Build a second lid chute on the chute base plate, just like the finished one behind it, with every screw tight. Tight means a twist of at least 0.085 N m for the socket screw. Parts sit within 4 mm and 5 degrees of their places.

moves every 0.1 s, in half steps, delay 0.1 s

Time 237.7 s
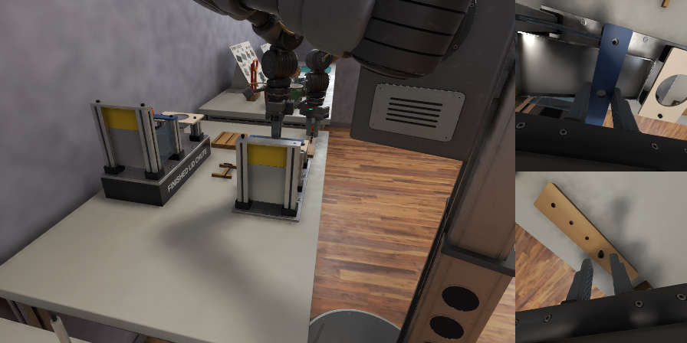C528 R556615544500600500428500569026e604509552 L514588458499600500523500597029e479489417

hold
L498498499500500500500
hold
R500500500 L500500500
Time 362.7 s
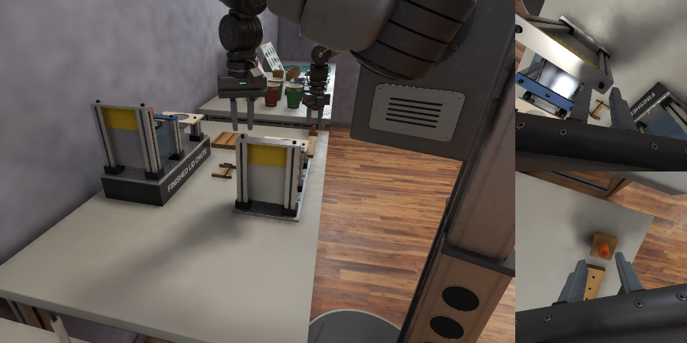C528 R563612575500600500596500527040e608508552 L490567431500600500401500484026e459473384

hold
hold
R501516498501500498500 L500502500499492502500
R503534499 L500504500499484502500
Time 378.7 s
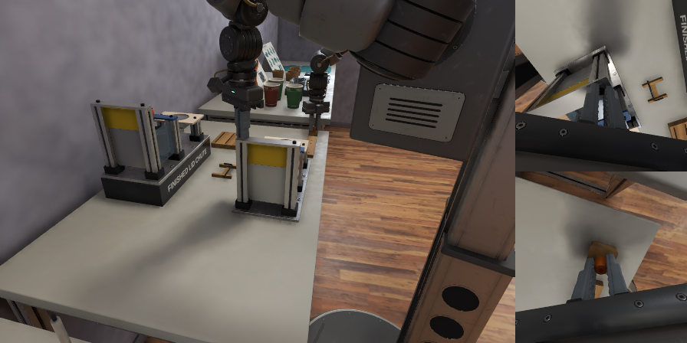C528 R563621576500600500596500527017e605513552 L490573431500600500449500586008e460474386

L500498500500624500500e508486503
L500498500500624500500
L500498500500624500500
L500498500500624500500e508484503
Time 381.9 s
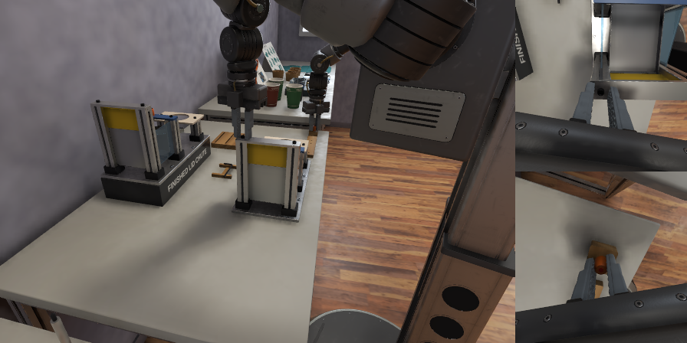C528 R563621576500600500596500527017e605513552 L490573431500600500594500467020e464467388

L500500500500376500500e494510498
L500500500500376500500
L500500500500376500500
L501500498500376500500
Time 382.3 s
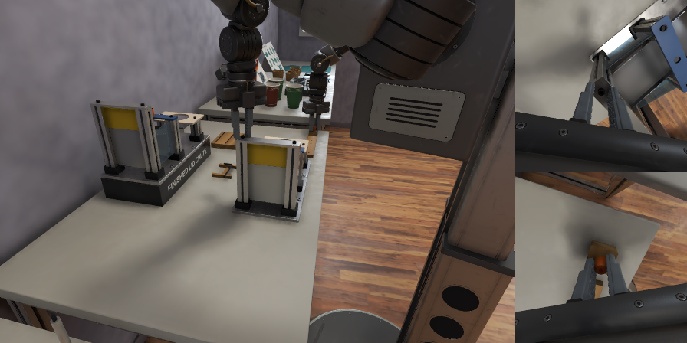C528 R563621576500600500596500527017e605513552 L490573431500600500585500552020e462469387

L498500499500376500500e497508498
L500500500500376500500
L500500500500376500500
L501500498500374500500
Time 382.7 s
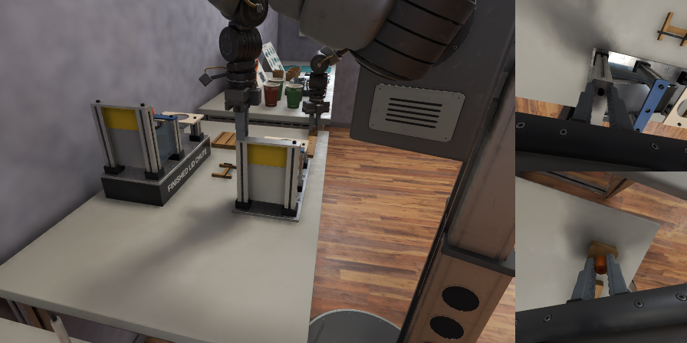C528 R563621576500600500596500527017e605513552 L490573431500600500514500599020e461472387

L501500498500374500500e497508501
L500500500500376500500
L500498500500378500500
L500500500500378500500
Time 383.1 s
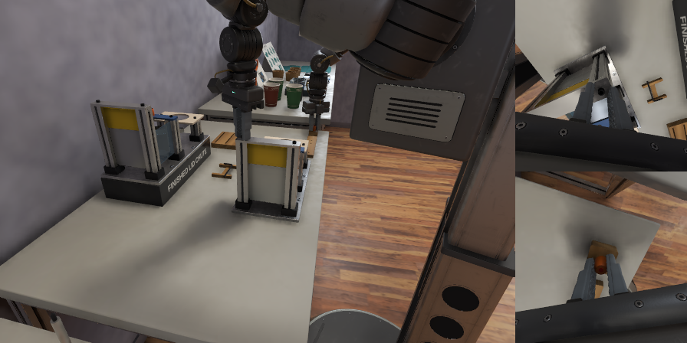C528 R563621576500600500596500527017e605513552 L490573431500600500431500572020e460474386

L500500500500376500500e495508497
L500500500500376500500
L501500498500384500480
L501500498500424500500
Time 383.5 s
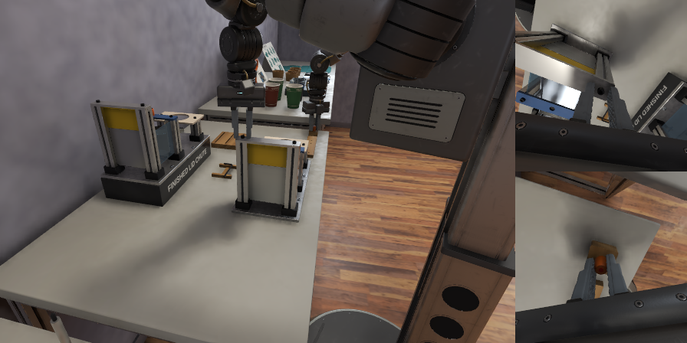C528 R563621576500600500596500527017e605513552 L490573431500600500400500492020e459477386

hold
hold
L500500500500508500500
L500500500500550500500e503490502
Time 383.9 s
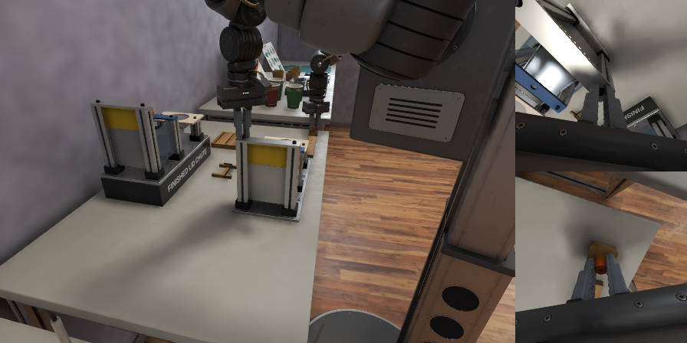C528 R563621576500600500596500527017e605513552 L490573431500600500408500460009e458478386

L500500500500594500500
L500500500500618500500
L500500500500624500500e506486502
L500500500500626500500
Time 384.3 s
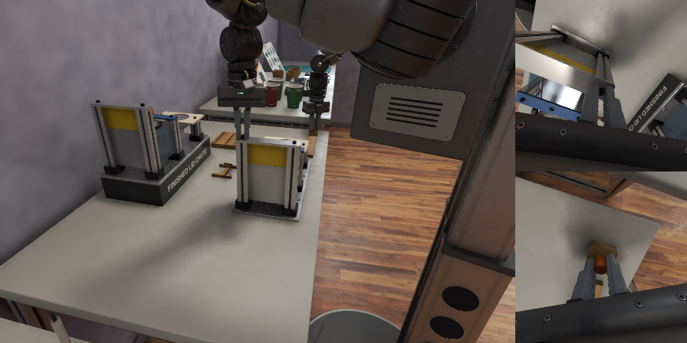C528 R563621576500600500596500527017e605513552 L490573431500600500401500514009e459477386

L500500500500624500500
L500500500500624500500e506486502
L501500498500624500500
L501498498500624500500
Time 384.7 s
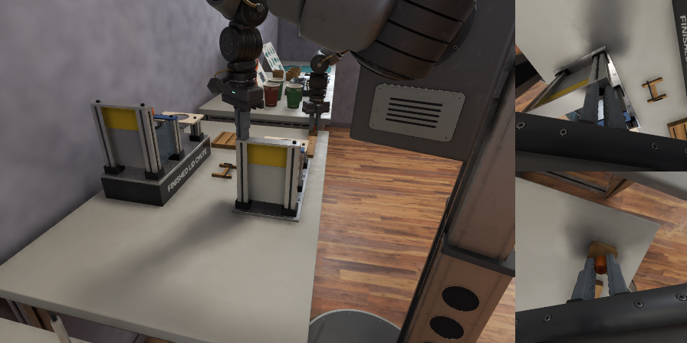C528 R563621576500600500596500527017e605513552 L490573431500600500449500586009e460474386

L500498500500624500500e508488505
L500498500500624500500
L500498500500624500500
L501498498500626500500e508486503
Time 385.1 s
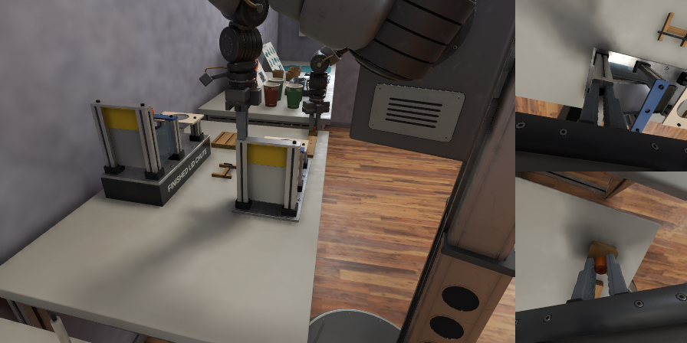C528 R563621576500600500596500527017e605513552 L490573431500600500534500594009e461471387

L500498500500624500500
L500498500500624500500
L500498500500622500500e508486503
L501498498500624500500
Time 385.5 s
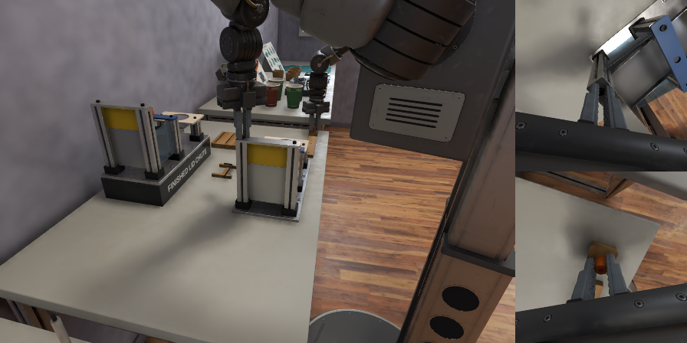C528 R563621576500600500596500527017e605513552 L490573431500600500595500532009e462469388

L501498498500624500500
L500498500500624500500e510486504
L500498500500624500500
L498498499500624500500
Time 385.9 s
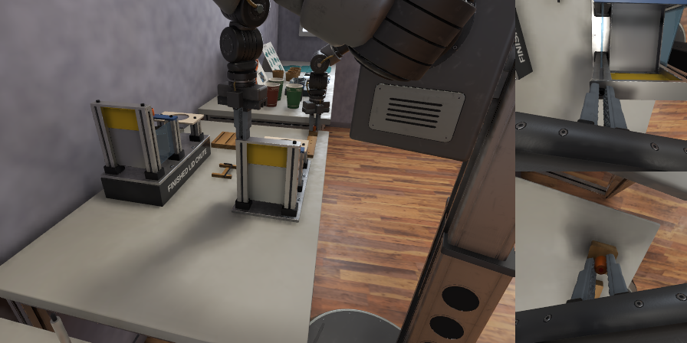C528 R563621576500600500596500527017e605513552 L490573431500600500585500447009e464466388

L500498500500624500500e510486504
L500498500500624500500
L500498500500624500500
L501498498500624500500e511484505
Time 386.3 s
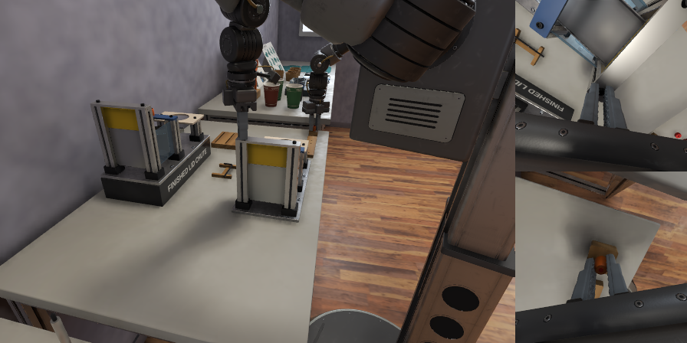C528 R563621576500600500596500527017e605513552 L490573431500600500512500401009e466464389

L500498500500616500500
L500498500500574500500
L500498500500530500500
hold
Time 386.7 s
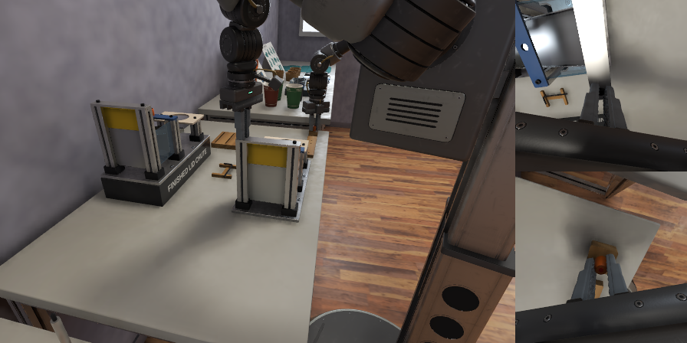C528 R563621576500600500596500527017e605513552 L490573431500600500441500419009e468462390

hold
L499498497500450500511
L501500498500400500500
L500500500500378500500e492510497
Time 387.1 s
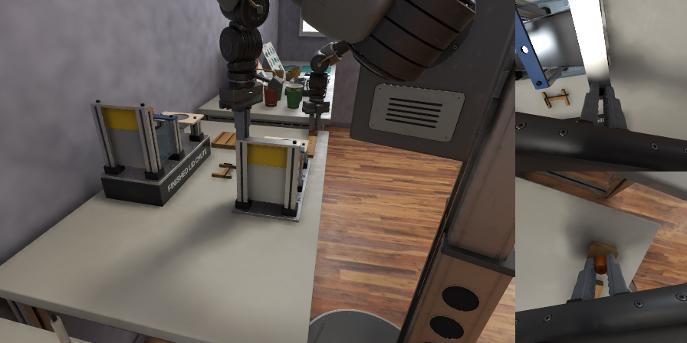C528 R563621576500600500596500527017e605513552 L490573431500600500448500414009e467462390

L500500500500378500500
L500500500500378500500
L501500498500378500500e493510496
L500500500500376500500
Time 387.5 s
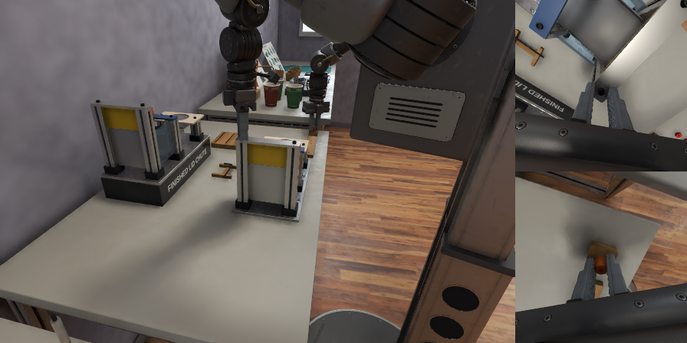C528 R563621576500600500596500527017e605513552 L490573431500600500532500405020e465465389

L500500500502376501500
L500500500502376501500
L499500497500378500500e495508497
L501500498500376500500
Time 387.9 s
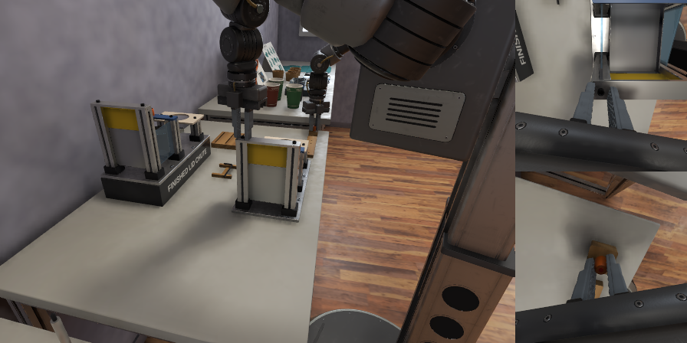C528 R563621576500600500596500527017e605513552 L490573431500600500594500465020e463467388

L500500500500376500500
L500500500500376500500
L500500500500378500500e496510500
L501500498500378500500
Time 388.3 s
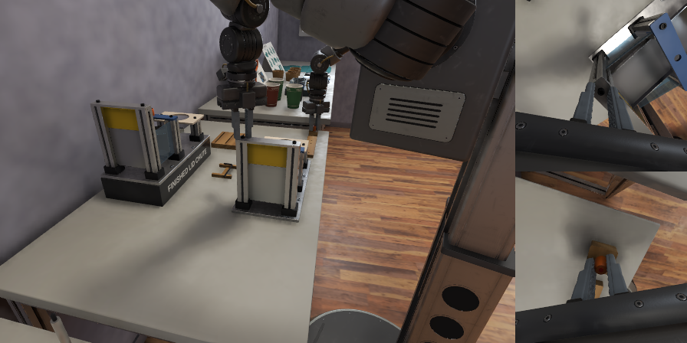C528 R563621576500600500596500527017e605513552 L490573431500600500586500550020e462470387

L501500498500378500500
L500500500500376500500e494510498
L498500499500376500500
L500500500500378500500
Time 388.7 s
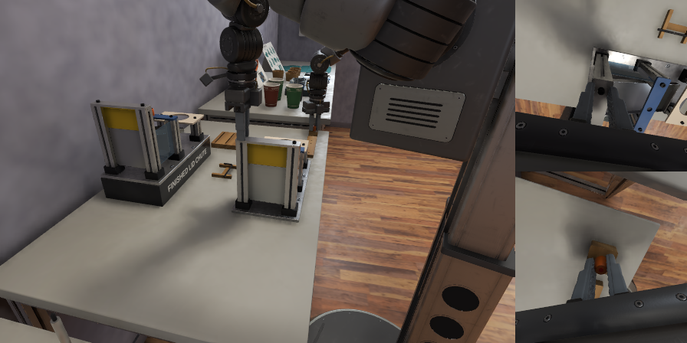C528 R563621576500600500596500527017e605513552 L490573431500600500516500599020e461472387

L500500500500376500500e497510498
L500498500500376500500
L501500498500378500500
L501500498500378500500
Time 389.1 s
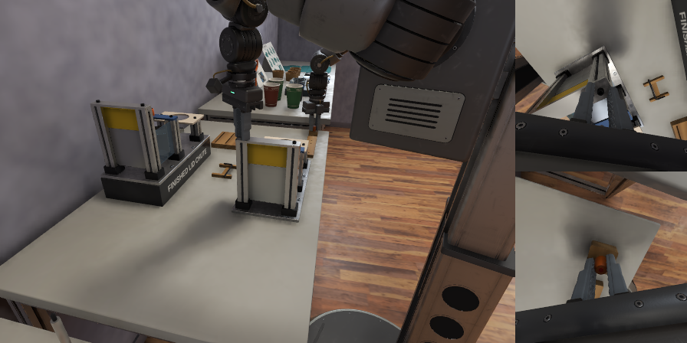C528 R563621576500600500596500527017e605513552 L490573431500600500434500575020e460474386

L500500500500376500500e496508500
L498500499500376500500
L500500500500384500480
L500500500500426500500
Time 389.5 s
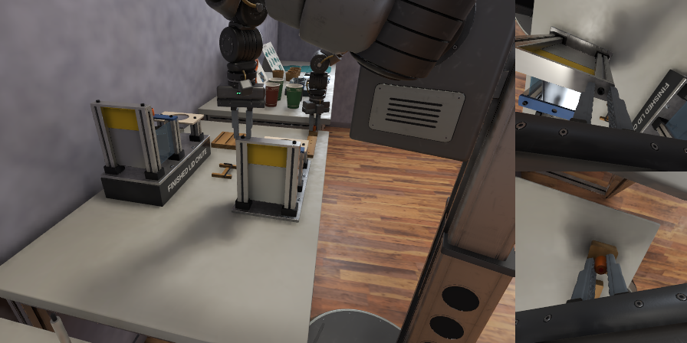C528 R563621576500600500596500527017e605513552 L490573431500600500400500497020e459477386

L500500500500470500500
hold
hold
hold
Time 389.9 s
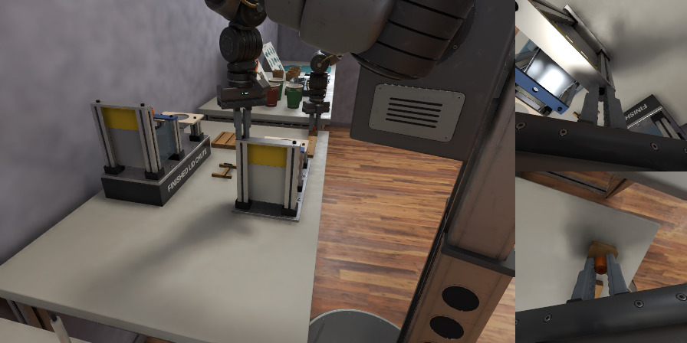C528 R563621576500600500596500527017e605513552 L490573431500600500407500464009e458478386

L501500498500508500500
L501500498500546500500e503488499
L500500500500590500500
L500500500500612500500
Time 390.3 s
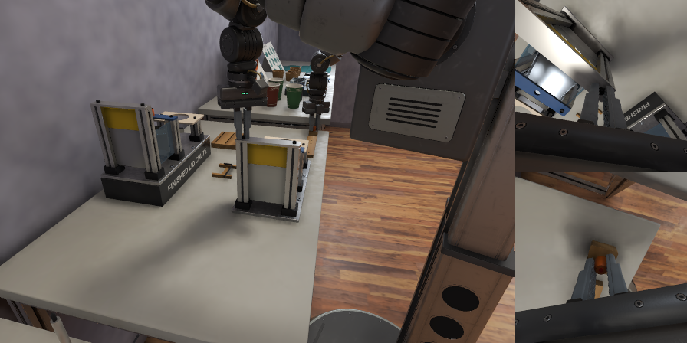C528 R563621576500600500596500527017e605513552 L490573431500600500403500477009e458477386

L500500500500614500500
L500500500500616500500e506486502
L500500500500616500500
L501500498500618500500
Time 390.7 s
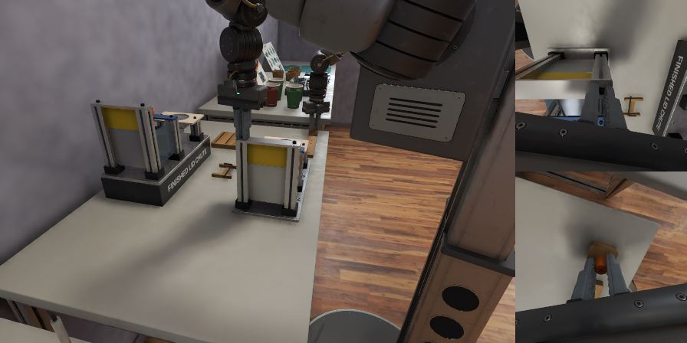C528 R563621576500600500596500527017e605513552 L490573431500600500416500554009e459475386

L501500498500616500500e505488503
L498500499500616500500
L500500500500616500500
L500500500500616500500e508488503
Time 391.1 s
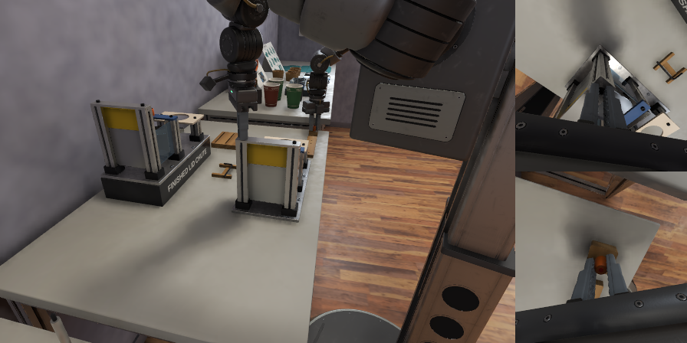C528 R563621576500600500596500527017e605513552 L490573431500600500485500599009e460473387

L500500500499616502500
L500498500500614500500
L500498500500616500500
L498500499500616500500e508484503
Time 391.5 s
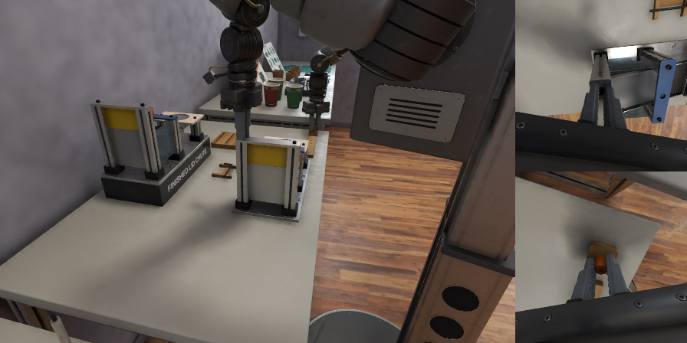C528 R563621576500600500596500527017e605513552 L490573431500600500562500578009e462471387

L498498499500616500500
L501498498500616500500
L500498500500616500500
L500500500500616500500e508486505
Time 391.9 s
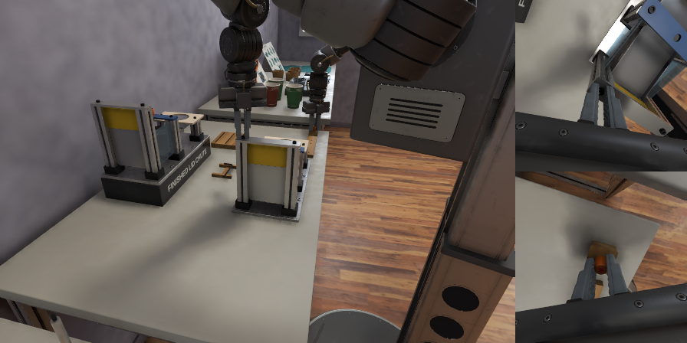C528 R563621576500600500596500527017e605513552 L490573431500600500600500506009e463468388

L500500500500616500500
L500498500500618500500
L501498498500618500500
L500500500500618500500e511486505
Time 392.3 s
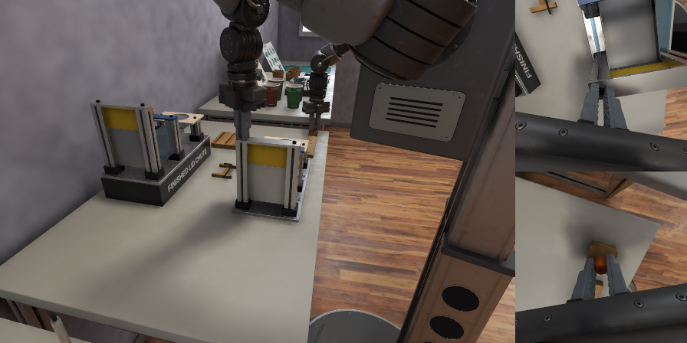C528 R563621576500600500596500527017e605513552 L490573431500600500572500431009e464466389

L500500500500610500500
L500500500500570500500
hold
L498498499500504500500
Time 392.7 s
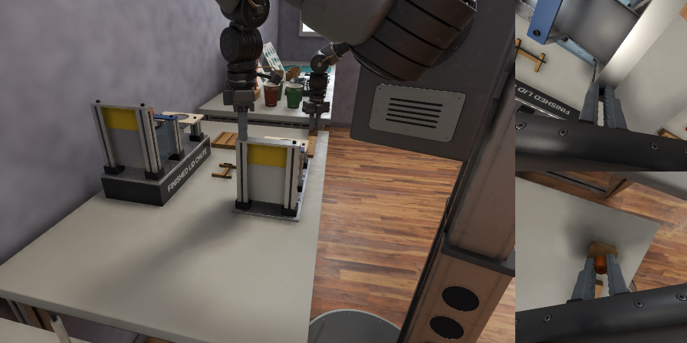C528 R563621576500600500596500527017e605513552 L490573431500600500509500400008e466464389

hold
L500498500500500500518
hold
hold
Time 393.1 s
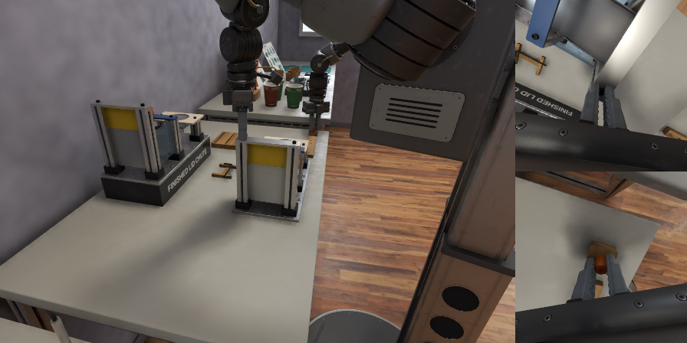C528 R563621576500600500596500527017e605513552 L490573431500600500507500400008e466464389

hold
R498496499 L501498498
R498480499 L499482497
R498460496 L496466495
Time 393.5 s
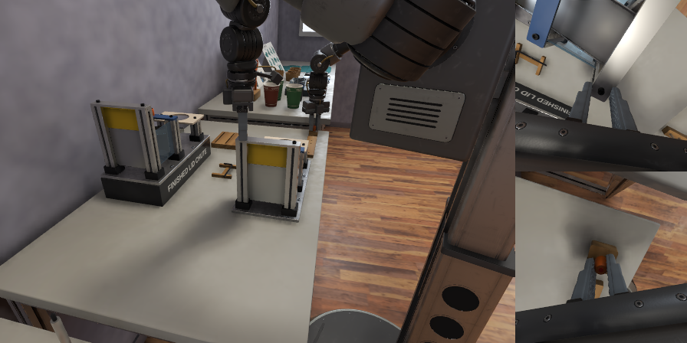C528 R563620576500600500596500527017e605513552 L490572431500600500507500400026e466464389

R495446482 L484462485
R486446463 L468470472
R474456433e504470500 L445480456
R463466413 L428490442500498500500
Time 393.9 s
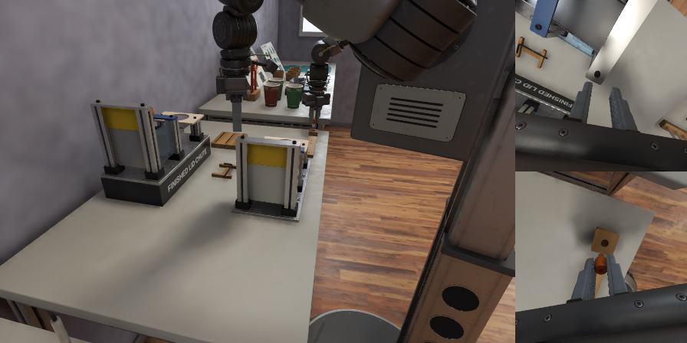C528 R561610571500600501596500527017e609508552 L486565427500600500507500400026e466459383

R456472401 L421492438
R457474397 L426492441500498500500e469512419
R458474398 L444494455e476514437
R458472398 L464496470e487510461
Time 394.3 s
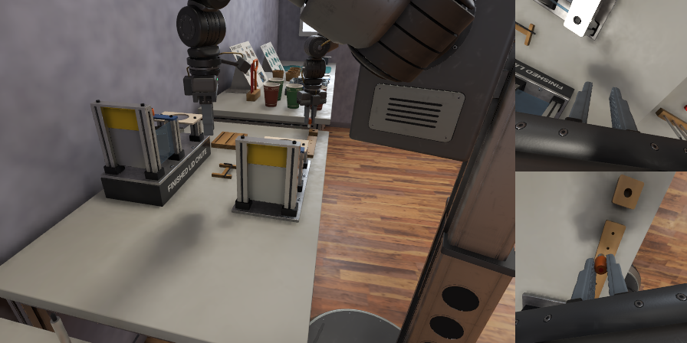C528 R553604551500600501596499527017e606504552 L470564415500600501509501400026e459459366

R458472398 L483498487
R457474399
R457474399
R457474397e418482484
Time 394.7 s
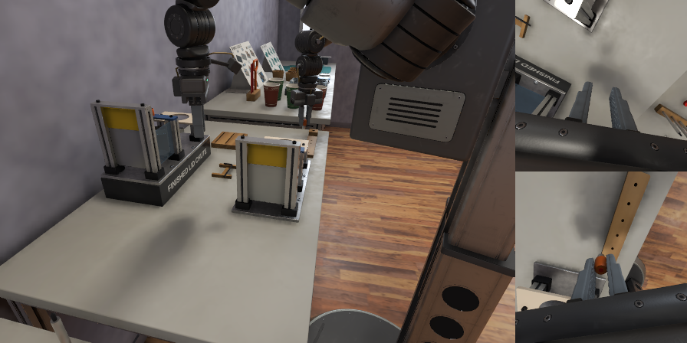C528 R544599530500600501596500527017e595502551 L467563413500600500509500400026e458460361

R457474397e412480478
R457472397e408484470
R458472398e410486466
R457472399e403482455
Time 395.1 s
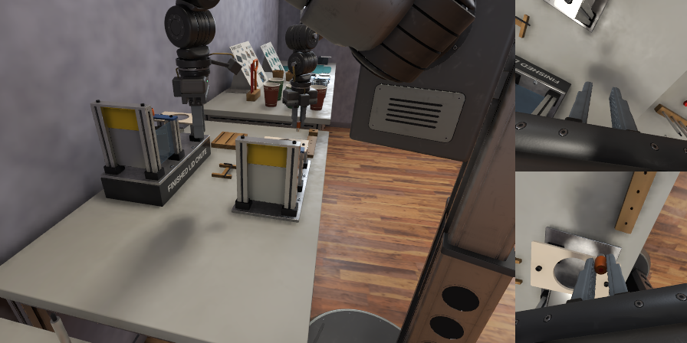C528 R535593508500600501596500527017e577499546 L467563413500600500509500400026e458460361

R458474398e405480452
R458474398e402466438
R457472397e402456426
R456472398e411462424
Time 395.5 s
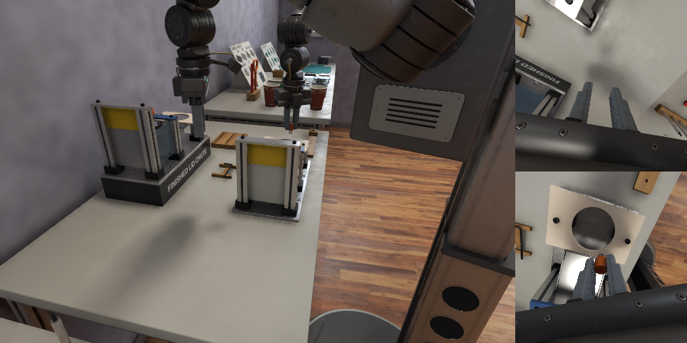C528 R526588488500600501596499527017e556494536 L467563413500600500509500400026e458460361

R457474397e419476422
R459478400e426486420
R464484411e440488431
R471492430e453496439
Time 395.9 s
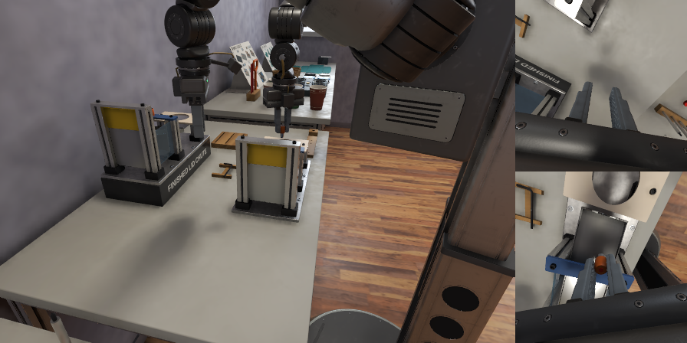C528 R517583467501600501596499527017e539488519 L467563413500600500509500400026e458460361

R483504456e471504463
R491512477
R497512493
R500504500499500502500
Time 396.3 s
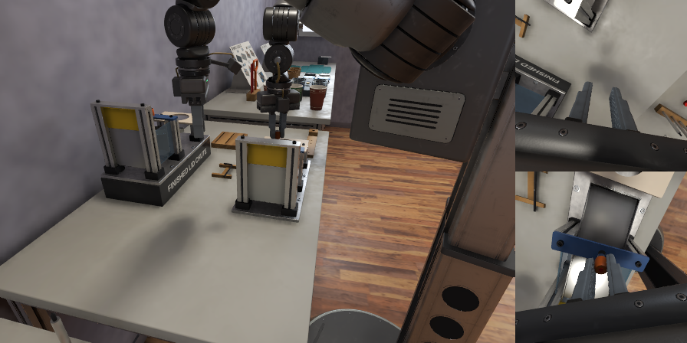C528 R514584458501600501596499527017e531488510 L467563412500600500509500400026e458460361

hold
hold
hold
hold
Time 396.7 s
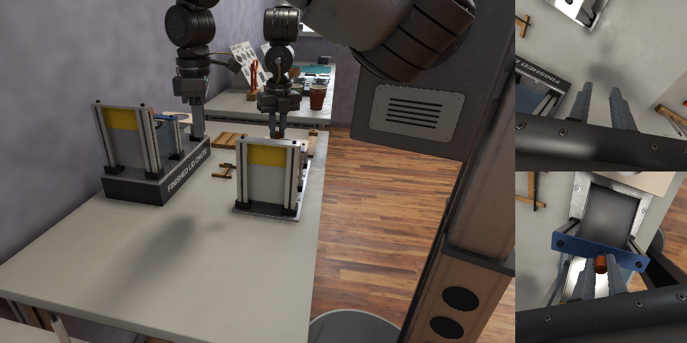C528 R514584458500600500596500527017e531489510 L467563413500600500509500400026e458460361

hold
L499502502
hold
L500500500
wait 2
R502506501
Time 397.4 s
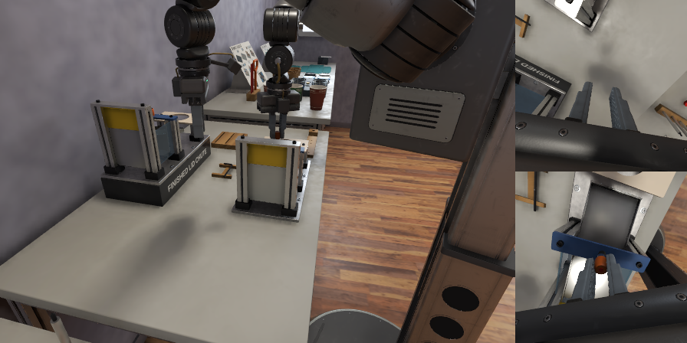C528 R514584458500600500596500527017e531489510 L467564413500600500509500400026e458461361

R502512501
R502514501
R503512499
hold
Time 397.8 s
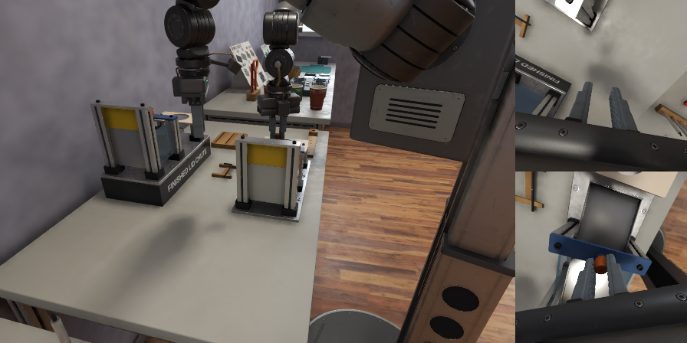C528 R514586458500600500596500527017e531491510 L467563413500600500509500400026e458461361

R500502500
hold
hold
R502510501
R502516501
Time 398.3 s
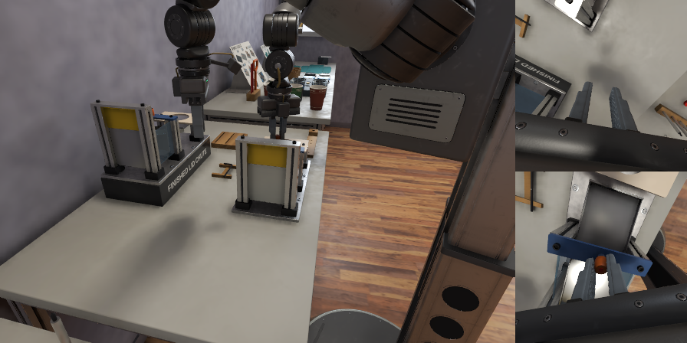C528 R514587458500600500596500527017e531491510 L467563413500600500509500400026e458460361

R500518500
R500514500501500498500
R501512498
R502510501
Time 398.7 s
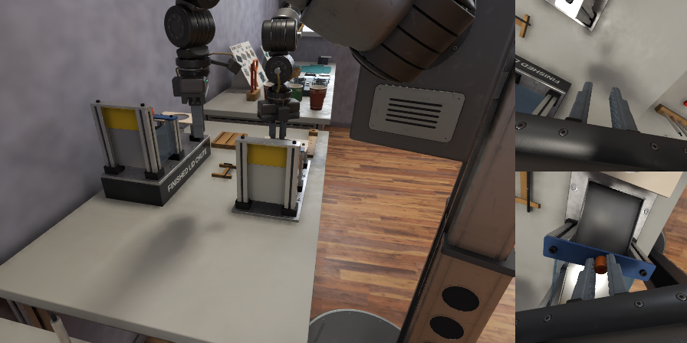C528 R514590458500600500596500527017e531494510 L467563413500600500509500400026e458460361

R502514501
R502516501
hold
R501512503
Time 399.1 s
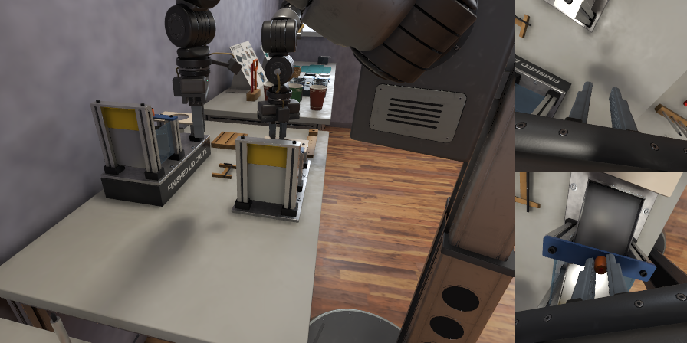C528 R514590458500600501596500527017e530494510 L467563413500600500509500400026e458461361

R502506501
R502498501
R502494501
R502492501
